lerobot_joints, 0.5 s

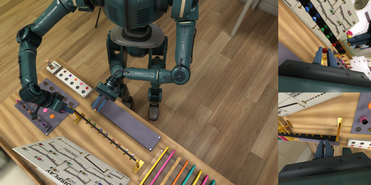R joints 51 47 -53 85 89 -86 -129, 483 -224 170, -10 43 -90, -39 -84 -37, 6. L joints 44 8 -99 95 -26 -65 -53, 426 -128 110, 82 -42 -39, -14 -81 57, 16. Torso joints 478. Base. Camera 808 174 1037, -47 -10 -88, -16 99 -3
{"right_j1.pos": 51.1, "right_j2.pos": 46.9, "right_j3.pos": -53.2, "right_j4.pos": 85.3, "right_j5.pos": 89.4, "right_j6.pos": -86.0, "right_j7.pos": -129.2, "right_grip.pos": 6, "left_j1.pos": 44.0, "left_j2.pos": 8.3, "left_j3.pos": -98.9, "left_j4.pos": 94.6, "left_j5.pos": -25.7, "left_j6.pos": -65.1, "left_j7.pos": -52.8, "left_grip.pos": 15, "t1.pos": 478.4, "forward.pos": 0.0, "left.pos": 0.0, "turn_left.pos": 0.0}

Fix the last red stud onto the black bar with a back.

{"right_j1.pos": 53.1, "right_j2.pos": 39.3, "right_j3.pos": -53.5, "right_j4.pos": 64.0, "right_j5.pos": 96.5, "right_j6.pos": -93.1, "right_j7.pos": -141.8, "right_grip.pos": 6, "left_j1.pos": 39.7, "left_j2.pos": -6.4, "left_j3.pos": -105.2, "left_j4.pos": 67.5, "left_j5.pos": -57.7, "left_j6.pos": -64.0, "left_j7.pos": -29.3, "left_grip.pos": 0, "t1.pos": 478.7, "forward.pos": -0.1, "left.pos": -0.1, "turn_left.pos": 0.0}
